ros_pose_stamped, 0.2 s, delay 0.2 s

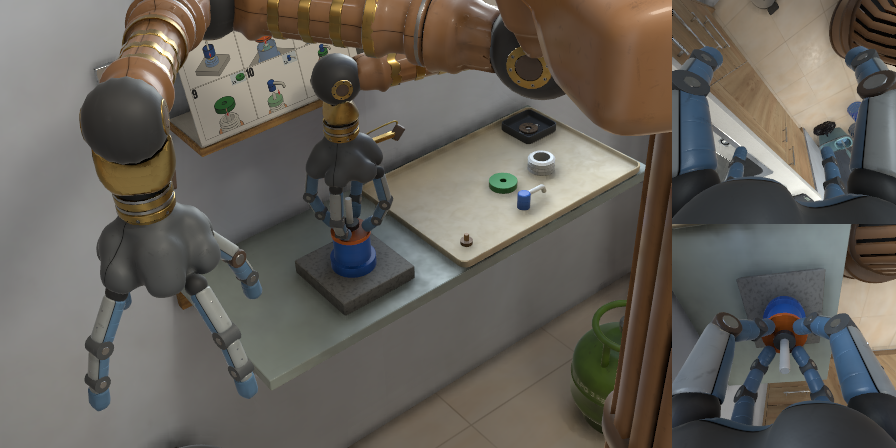R 447 434 128, 0 0 -100, -88 47 0, 42, tips 0 -31 179, 31 0 178, 0 31 179, -32 0 179. L -65 729 400, 0 0 -100, 57 -82 0, 195, tips 0 110 179, 110 0 179, 0 -110 179, -110 0 179. Camera -844 660 1107, 79 -12 -60, -21 -97 -8
right_pose: {position: {x: 0.4474, y: 0.4341, z: 0.1276}, orientation: {x: 0.516, y: -0.857, z: 0.001, w: 0.001}}
right_gripper: {position: 0.0424}
right_thumb: {thumb_x: 0.0000, thumb_y: -0.0310, thumb_z: 0.1790}
right_index: {index_x: 0.0308, index_y: -0.0001, index_z: 0.1784}
right_middle: {middle_x: 0.0000, middle_y: 0.0310, middle_z: 0.1785}
right_ring: {ring_x: -0.0316, ring_y: -0.0005, ring_z: 0.1789}
left_pose: {position: {x: -0.0646, y: 0.7287, z: 0.3998}, orientation: {x: -0.954, y: -0.299, z: 0.001, w: 0.002}}
left_gripper: {position: 0.1954}
left_thumb: {thumb_x: 0.0000, thumb_y: 0.1098, thumb_z: 0.1788}
left_index: {index_x: 0.1098, index_y: 0.0000, index_z: 0.1788}
left_middle: {middle_x: 0.0000, middle_y: -0.1099, middle_z: 0.1788}
left_ring: {ring_x: -0.1098, ring_y: 0.0000, ring_z: 0.1788}

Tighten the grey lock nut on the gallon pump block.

right_pose: {position: {x: 0.4472, y: 0.4344, z: 0.1274}, orientation: {x: 0.748, y: -0.663, z: 0.001, w: 0.002}}
right_gripper: {position: 0.0297}
right_thumb: {thumb_x: 0.0000, thumb_y: -0.0225, thumb_z: 0.1790}
right_index: {index_x: 0.0233, index_y: -0.0002, index_z: 0.1784}
right_middle: {middle_x: 0.0000, middle_y: 0.0235, middle_z: 0.1785}
right_ring: {ring_x: -0.0231, ring_y: -0.0004, ring_z: 0.1789}
left_pose: {position: {x: -0.0643, y: 0.7286, z: 0.4000}, orientation: {x: -0.954, y: -0.299, z: 0.001, w: 0.002}}
